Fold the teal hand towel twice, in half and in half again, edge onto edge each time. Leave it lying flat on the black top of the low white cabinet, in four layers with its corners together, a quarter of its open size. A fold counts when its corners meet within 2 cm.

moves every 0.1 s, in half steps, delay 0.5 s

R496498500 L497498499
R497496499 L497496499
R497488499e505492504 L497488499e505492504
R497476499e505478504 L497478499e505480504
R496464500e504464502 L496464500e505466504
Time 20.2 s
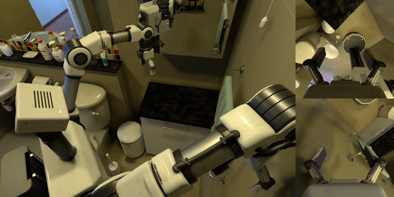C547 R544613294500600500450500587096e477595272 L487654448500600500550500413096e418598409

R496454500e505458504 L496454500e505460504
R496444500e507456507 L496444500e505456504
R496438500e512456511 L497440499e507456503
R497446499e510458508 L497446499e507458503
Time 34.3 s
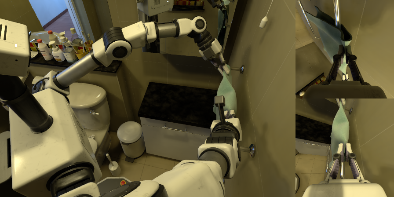C547 R557624342543544579587456477004e488553254 L569625399556570456571432481004e462586402

hold
hold
hold
hold
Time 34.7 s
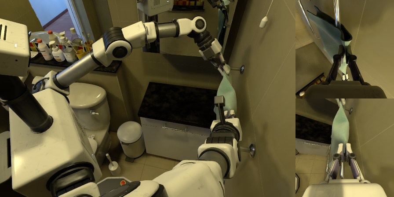C547 R557624342543544579587456477004e488553254 L569625399556570456571432481004e462586402

hold
hold
hold
hold
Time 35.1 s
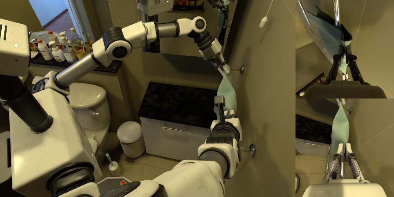C547 R557624342543544579587456477004e488553254 L569625399556570456571432481004e462586402

R497516502496502493500 L494514499503498501500
R497534502491504487500 L497530495506496501500
R498544504489504483500 L498538494507494500500
R499540503490504485500 L498536494508494502500
R498530501492502488500 L495526496
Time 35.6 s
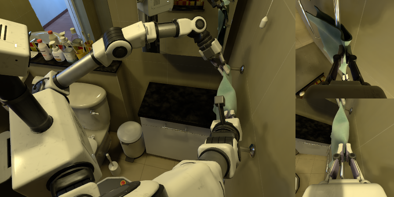C547 R557624342543544579587456477004e488553254 L569625399556570456571432481004e462586402

R496520500494502490500 L493516497504496502500
L493506500503498501500
R494502499498500497512
R497502499 L493498500
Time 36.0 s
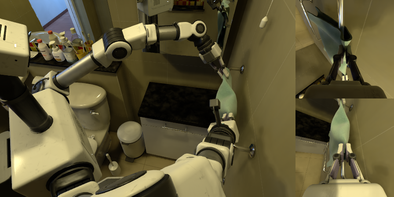C547 R557631342548544576583448478004e491553259 L570631399557572460572433481004e462586399

R502506499500500500517
R504510500
R506512498501500502514
R504508500505500508500
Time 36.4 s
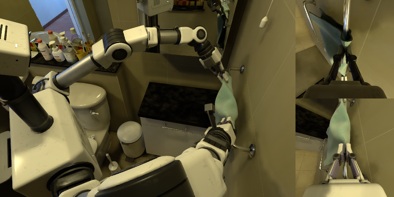C547 R557634342551544574579443479004e493553261 L570634398557574464573434480004e462586398

R503504498509498521500
R501500497511498528500
R501498497510500530500
R499498498506500520500
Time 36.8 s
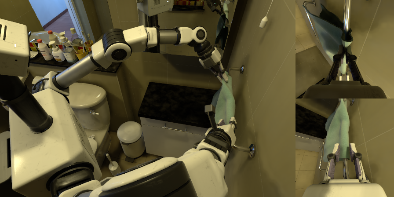C547 R558636342551544574579443479029e495555261 L570634398557574464573434480004e462586398

hold
R496498500499500503500
hold
hold
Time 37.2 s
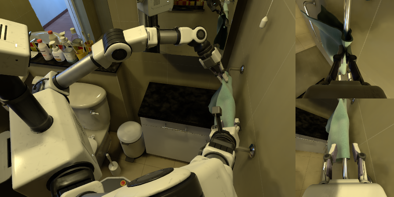C547 R560637342544546577587456476040e497557258 L570634398557574464573434480004e462586398

hold
hold
L496498500
R497498502 L496500500
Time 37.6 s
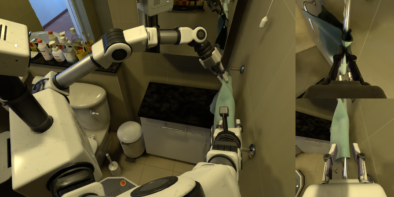C547 R560637341541548578590463476040e497557257 L570634398557574464573434480004e462586398

L496500500
R497500502
hold
hold
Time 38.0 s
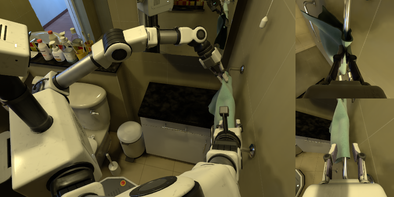C547 R560637341541548578590463476040e497557257 L570634398557574464573434480004e462586398

hold
hold
hold
R496498500
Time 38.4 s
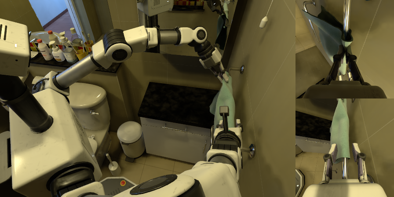C547 R560637342541548578590463476040e497558257 L570634398557574464573434480004e463586398

hold
hold
hold
R496498498503500512496
R497498492507500526500
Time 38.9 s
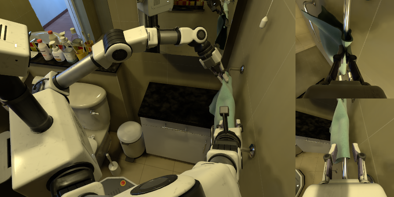C547 R560637342541548578590463476040e497558257 L570634398557574464573434480004e463586398

R501500490507500533500
R501504490506502534500
R498506494502502522500
hold
R495500503
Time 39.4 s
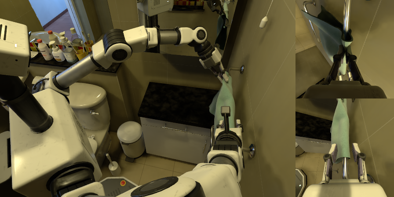C547 R560637341537549579592470475036e498558256 L570634398557574463573434480004e463586398

R495498503500500500500
R496498500500500500481
hold
hold
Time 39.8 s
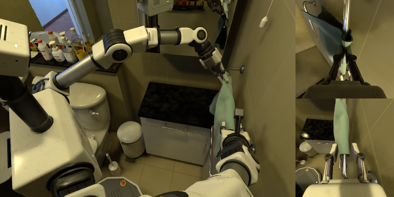C547 R561638339530553580595486474036e499560254 L571634398556574464573435480004e463586398

hold
R494494502500500500490
R494486502500500500490
R491476501500500500490
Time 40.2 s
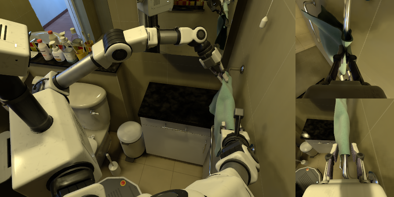C547 R561638339530553580595486474020e499560254 L570634398557574464573434480004e463586398

R491468501
R489462502
R491474501499500498494
R497482502500500500495
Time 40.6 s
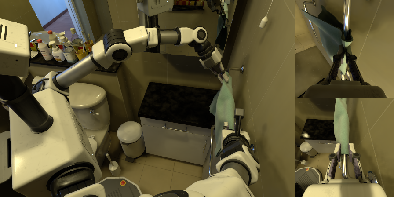C547 R561638340529553580596486474019e499560254 L571634398556574464573435480004e462586398

R498488501
R496488500 L497494502497500499500
R493482500501500502500 L492480503496502498500
R488474500503500501490 L489468505496504498500
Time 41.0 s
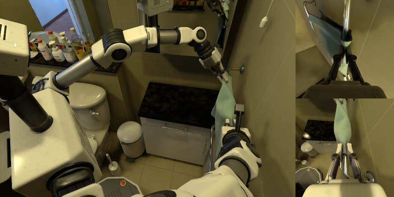C547 R560632340530553580596486474005e496558253 L570634398557574464573434480004e462586398

R486468500504500502500 L487462506493506497500
R487470501 L490462506493506497500
R491472501502498503500 L493466507493504497500
R494480502502498503500 L494476506494504499500
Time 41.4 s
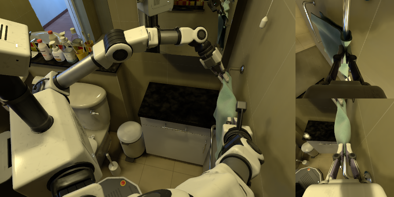C547 R560630340529553580596487474005e494557253 L571633398557573462573434481004e462586399

R496488500 L495486503
hold
hold
hold
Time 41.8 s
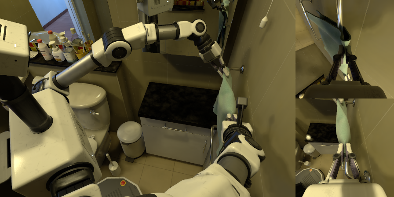C547 R558625340528552581596489474004e491555252 L570626399556571458571432481004e462586401

hold
hold
hold
hold
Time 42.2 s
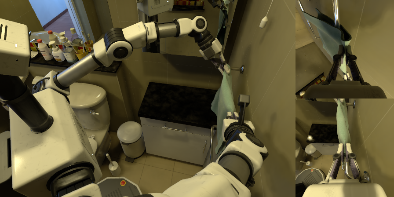C547 R558624340527551581596490474004e491555251 L570624399556571456571432481004e462587403

hold
hold
hold
hold
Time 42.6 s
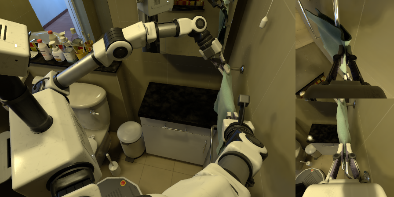C547 R558624340527551581596490474004e491555251 L570624400556570456571432481004e462587403

hold
hold
hold
hold
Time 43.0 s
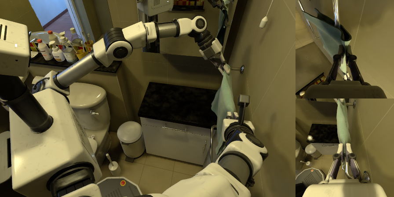C547 R558624340527551581596490474004e491555251 L570624400556570456571432481004e462587403

hold
hold
hold
hold
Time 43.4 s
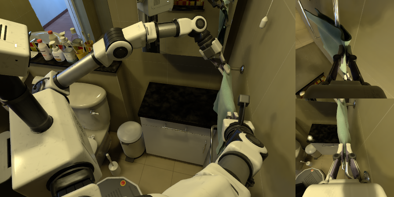C547 R558624340527551581596490474004e491555251 L570624400556571456571432481004e462587403

hold
hold
hold
hold
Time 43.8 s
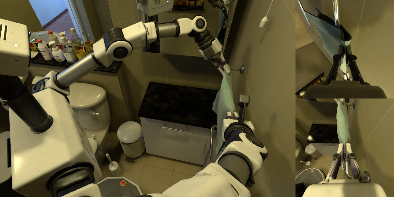C547 R558624340527551581596490474004e491555251 L570624399556571456571432481004e462587403

R498514501498500497500 L493516497504498500500
R503532501496500493500 L497532495506494501500
R504542500495500492500 L497540492507494500500
R504538500496502493500 L498538494508494502500
R503528501497502495500 L497528495
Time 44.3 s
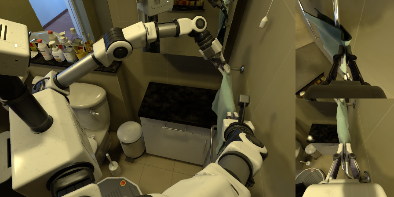C547 R558624340527551581596490474004e491555251 L570624400556570456571432481004e462587403

R498518501498500497500 L494518499504496502500
R497508502 L493508500
R494502502499500498512
R496504500
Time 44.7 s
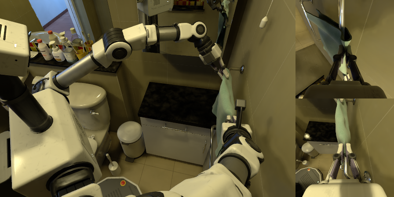C547 R560631340530552580595485474004e494557253 L570631398557573461572433480004e462586399

R498508501501500497522
R500512500500500496500
R500516500497500492534
R498520501496500483500
